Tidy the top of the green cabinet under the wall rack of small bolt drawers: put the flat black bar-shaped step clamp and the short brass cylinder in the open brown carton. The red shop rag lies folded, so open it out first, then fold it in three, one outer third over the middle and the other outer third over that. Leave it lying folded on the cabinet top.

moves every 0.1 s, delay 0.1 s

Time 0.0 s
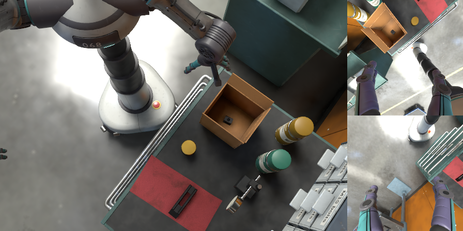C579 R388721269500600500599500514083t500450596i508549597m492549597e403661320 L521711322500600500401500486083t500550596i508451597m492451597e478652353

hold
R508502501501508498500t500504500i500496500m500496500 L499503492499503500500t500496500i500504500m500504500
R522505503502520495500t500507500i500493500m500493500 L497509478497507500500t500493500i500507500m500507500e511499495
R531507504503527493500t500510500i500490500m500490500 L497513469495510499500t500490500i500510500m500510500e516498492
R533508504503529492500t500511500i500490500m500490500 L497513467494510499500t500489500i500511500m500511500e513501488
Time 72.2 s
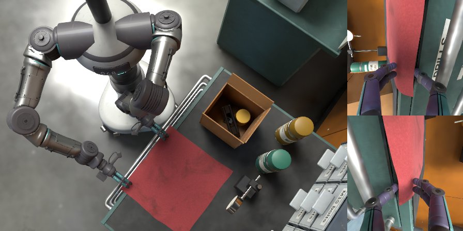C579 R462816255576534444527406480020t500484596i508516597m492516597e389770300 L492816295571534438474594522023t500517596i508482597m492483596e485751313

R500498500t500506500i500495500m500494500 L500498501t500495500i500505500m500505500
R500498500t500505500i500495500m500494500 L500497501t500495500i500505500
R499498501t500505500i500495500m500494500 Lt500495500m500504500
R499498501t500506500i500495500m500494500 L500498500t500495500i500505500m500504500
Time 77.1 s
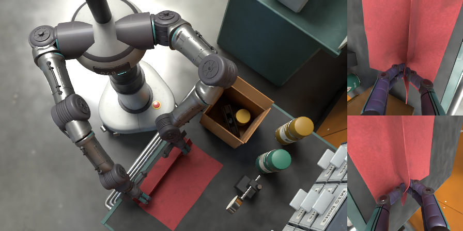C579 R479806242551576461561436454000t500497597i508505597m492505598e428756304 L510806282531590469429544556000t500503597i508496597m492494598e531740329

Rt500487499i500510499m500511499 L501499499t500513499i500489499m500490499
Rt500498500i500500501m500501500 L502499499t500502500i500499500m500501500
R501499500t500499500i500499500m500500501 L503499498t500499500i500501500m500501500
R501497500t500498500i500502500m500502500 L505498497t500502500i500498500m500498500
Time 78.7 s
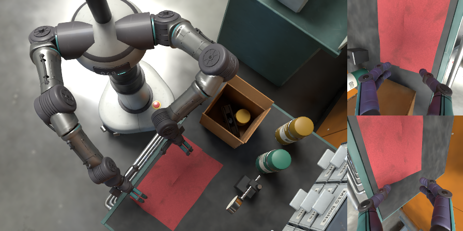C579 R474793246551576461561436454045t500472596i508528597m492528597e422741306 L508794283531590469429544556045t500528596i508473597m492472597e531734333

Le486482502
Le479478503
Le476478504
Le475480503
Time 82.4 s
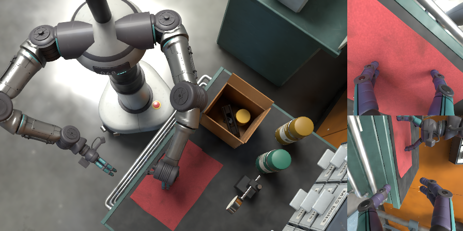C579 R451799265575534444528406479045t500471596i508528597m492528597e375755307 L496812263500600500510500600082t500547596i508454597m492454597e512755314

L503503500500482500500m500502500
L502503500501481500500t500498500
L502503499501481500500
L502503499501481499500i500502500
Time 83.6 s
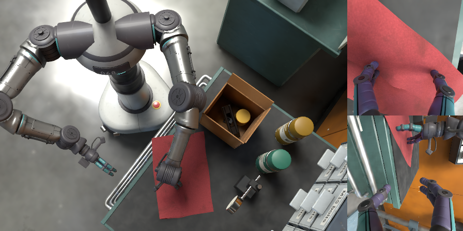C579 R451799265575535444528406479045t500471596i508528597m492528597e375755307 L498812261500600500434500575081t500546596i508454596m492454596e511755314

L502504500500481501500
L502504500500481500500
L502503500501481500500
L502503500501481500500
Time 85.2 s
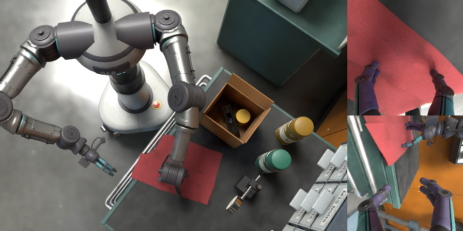C579 R451799265575535444528406479045t500471596i508528597m492528597e375755307 L501812261500600499404500473080t500545596i508454597m492455597e510754314

L501504501500481501500i500503501
L501504501500480500500
L501504501500480500500
L501504501500481501500
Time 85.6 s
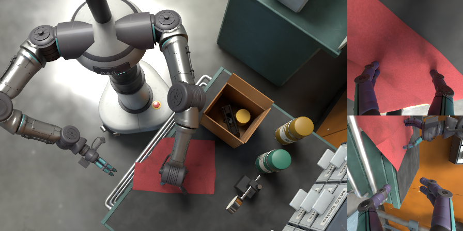C579 R451799265575535444528406479045t500471596i508528597m492528597e375755307 L501812261501600500415500447080t500546596i508454597m492455597e510754314

L501504500500481501500
L501503500501481501500t500499500
L501504501501481501500
L501504501500481501500i500503500
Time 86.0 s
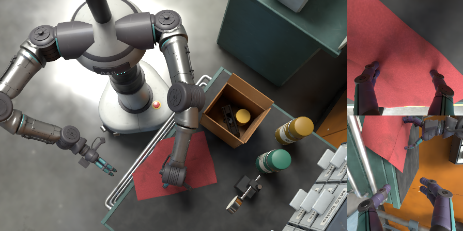C579 R451799265575535444528406479045t500471596i508528597m492528597e375755307 L502812261500600500433500425079t500545596i508455597m492455597e510754313

L500504501499481501500
L500503500500481501500
L501503500500481500500i500503501
L501503500500481500500t500500501
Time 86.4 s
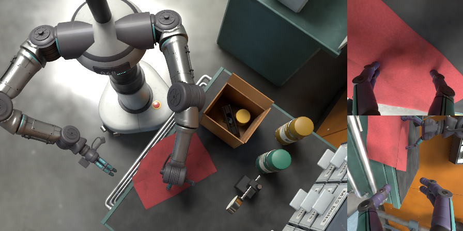C579 R451799265575535444528406479045t500471596i508528597m492528597e375755307 L502812261500600500457500410079t500545596i508455596m492454597e510753314

L500503501500481501500
L500503501500481501500
L501504500500481500500t500499500
L501503500500483500500i500502501
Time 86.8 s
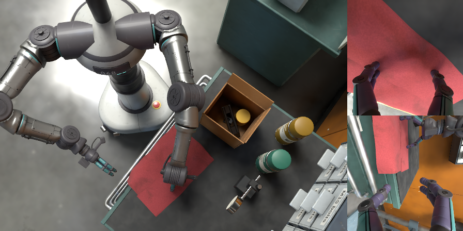C579 R451799265575535444528406479045t500471596i508528597m492528597e375755307 L502812261500600500483500401081t500547596i508456596m492455597e510753314

L500503500500489500500t500498500
Li500501501m500503500
hold
hold
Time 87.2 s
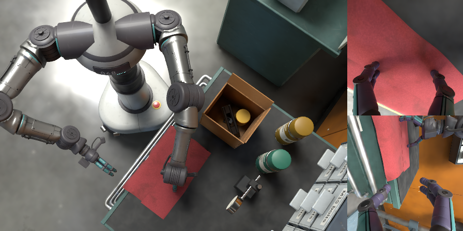C579 R451799265575535444528406479045t500471596i508528597m492528597e375755307 L502812261500600500496500400080t500546596i508455597m492456596e509753314

hold
Lm500502501
R501501500 L500501500
R502502500 L500494501
R502503499 L499487501499505500500t500496500i500503500m500503500
R502504499 L498482502499518500500t500489502i500508501m500508501
R503504499 L496482504500528500500t500477502i500517502m500517502
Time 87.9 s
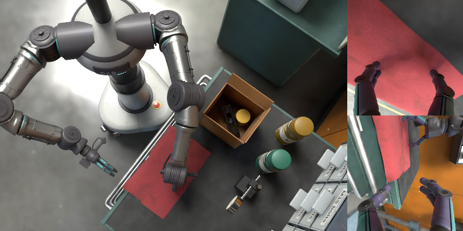C579 R452800265575535444528406479045t500471596i508528597m492528597e376756306 L502809261500600500493500400077t500545596i508457597m492457597e510751314

R503504499 L495485506500533498500t500500499i500500499m500501500
R502505498 L495489509500534496500t500503498i500499499m500499499
R502504499 L495492511500534494500t500503499i500501499m500501499
R502504499 L495494513499533493500t500505499i500498499m500497499
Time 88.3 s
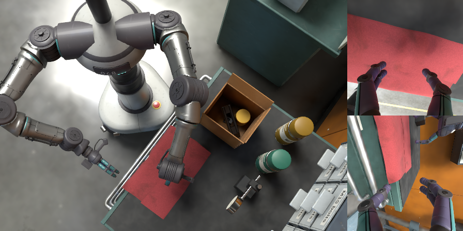C579 R453802264575535444528406479045t500471596i508528597m492528597e377757305 L500803264503600499448501414061t500536597i508463598m492464598e512745316

R503504499 L496495513499533492500t500500499i500501499m500500499
R503504499 L496496514499533492500t500493500i500504500m500504500e501483508
R502505499 L495496514499533492500t500498500i500500499m500499500
R502505499 L495496514500533492500t500497500i500503500m500502500
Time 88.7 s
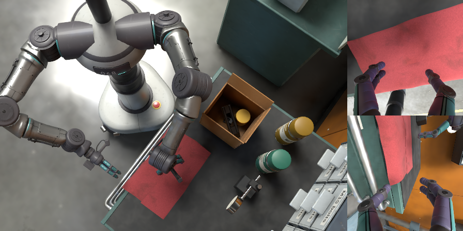C579 R454804263575535444528406479045t500471596i508528597m492528597e378759304 L499800269513599494413508451061t500537596i508464597m492465597e513738320

R502504498 L495497514500533492500t500495500i500505500m500505500
R503504498 L495498514499533492500t500502499i500501500m500499499
R503504499 L495498514499533492500t500499500i500502500m500502500
R502504499 L494499517499531489500t500498500i500503500m500503500
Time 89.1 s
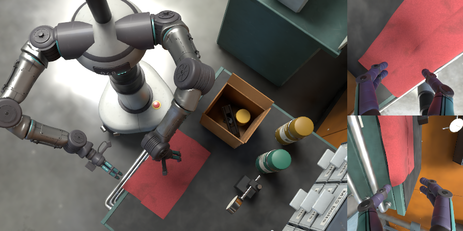C579 R455807263575535444528406479045t500471596i508528597m492528597e380761304 L496799275520597484402520499053t500532596i508468597m492468597e515732324

R502504499 L490502525496524481500t500485499i500513499m500513499
R502504499 L486505532492517474500t500499500i500502500m500502500
R502504499 L485508535490515471500t500501500i500501500m500501500
R502504499 L486511535490514471500t500504500i500496500
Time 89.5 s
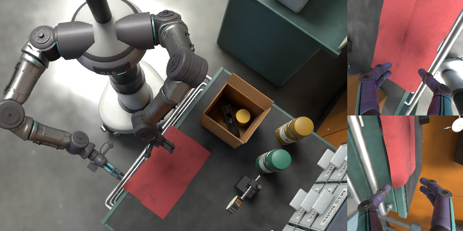C579 R456808262575535444528406479045t500471596i508528597m492528597e381762303 L492800285537587468418547532039t500525596i508475596m492474597e506725327

R503504499 L488514534490513471500i500498500e442511494
R503504499 L491518528489510471500e451531485
R503504498 L497525517485505473500e461552477
R502504499 L500526508484502478500e478561475
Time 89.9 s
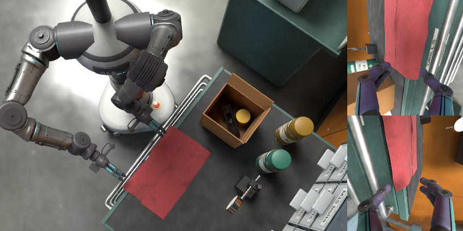C579 R457810262575535444528406479045t500471596i508528597m492528597e382764302 L488806299562557447454582535046t500529596i508472597m492472597e482730324

R501502500 L500515504491501488500e493539485
L500504502497500496500
hold
R500500500
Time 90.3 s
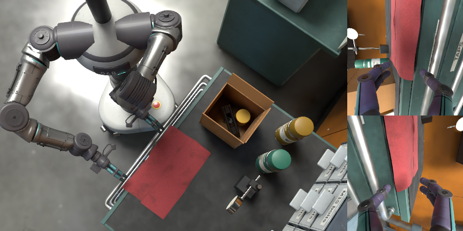C579 R458811261575535444528406479045t500471596i508528597m492528597e383765302 L488812301571535438473594522046t500529596i508472597m492472597e476746317

R501503499 L502502499
R505511497 L506510496e508511494
R508517494499500499500 L510515492t500499500e516518490
R511514492 L513511491i500501500e519515491
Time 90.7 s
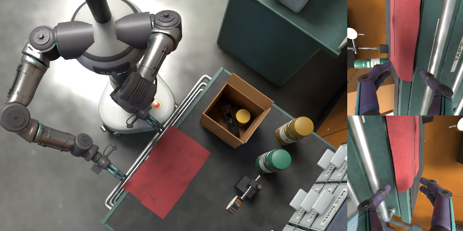C579 R459814261575535444528406479045t500471596i508528597m492528597e384767302 L489814301571535438473594522046t500529596i508472597m492472597e477748316

R512507492500500500500t500502500i500498500m500498500 L512505492500500499500t500498500i500503500m500502500e519508493
R511502493t500504500i500497500m500497500 L510502493t500497500m500503500
R508500494t500501500i500499500m500499500 L507500495t500499500i500501500m500501500
R504499497t500503500i500497500m500497500 L503498498t500497500i500503500m500503500
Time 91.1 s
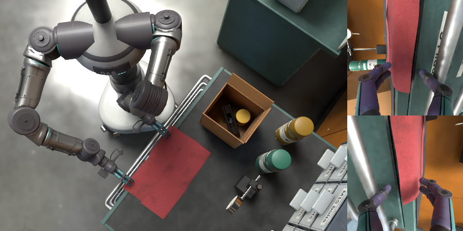C579 R463818257575534444527406480043t500473596i508527597m492527597e389772301 L494818297571534439474594522043t500528596i508474597m492473597e484753313

R501498499t500505500i500495500m500495500 Lt500495500i500505500m500505500
R500497500 L500498500
R499497501t500505500i500495500m500495500 L500497500t500495500i500505500m500505500
Rt500504500i500495500m500495500 L500497501t500495500i500505500m500505500
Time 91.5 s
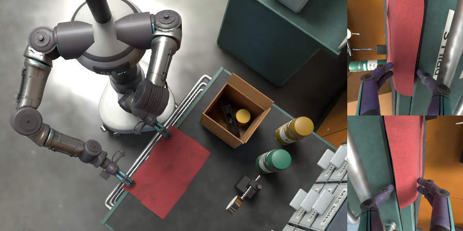C579 R465817256575534444527406480035t500477596i508523597m492523597e391772300 L495817296571534439474594522035t500523596i508477597m492477597e485752313

R500498500t500505499m500496499 L499498501i500503500m500503500
R500497500t500501500i500499500m500499500 L499498501t500499500i500501500m500501500
R499497501t500503500i500497500m500497500 L499498500t500497500i500502500m500503500
R499498501t500504500i500495500m500496500 L499497501t500495500i500505500m500505500
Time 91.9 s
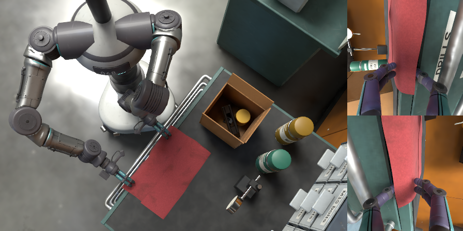C579 R464816256575534443527406480026t500482596i508519597m492519597e390771300 L494816296571534439474594522027t500519596i508481597m492481597e485751313

R499498501m500495500 L499497501m500505500
R499497501t500505500i500495500m500495500 L499498501t500495500i500505500m500505500
R499497501t500504500i500495500m500495500 L499498501t500495500i500505500m500505500
R499498501t500504500i500495500m500495500 L499497501t500495500i500505500m500505500
